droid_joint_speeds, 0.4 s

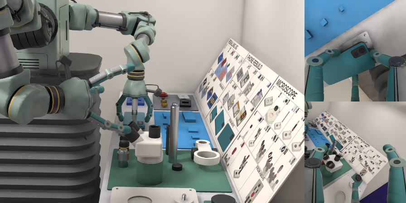R joints 11 121 -85 125 33 84 70, 284 -424 1028, 82 57 -7, 57 -82 3, 142, tips 0 -82 147, 71 41 147, -71 41 147. L joints 82 37 -108 134 -138 93 -19, 325 146 800, -2 1 -100, -1 -100 -1, 83, tips 0 48 147, 44 -25 147, -44 -25 147. Torso joints 331. Base. Camera 322 -1565 1313, 4 97 -25, 100 -3 3

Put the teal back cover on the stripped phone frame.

[0.00, 0.00, 0.00, 0.00, 0.00, 0.00, 0.00, 0.00, 0.000, 0.000, 0.000, 0.000, 0.000, 0.000, 0.000, 0.000, 0.000, -0.02, 0.00, -0.01, 0.00, -0.03, -0.01, 0.01, 0.52, 0.000, 0.000, 0.000, 0.000, 0.000, 0.000, 0.000, 0.000, 0.000, 0.000, 0.000, 0.000, 0.000]
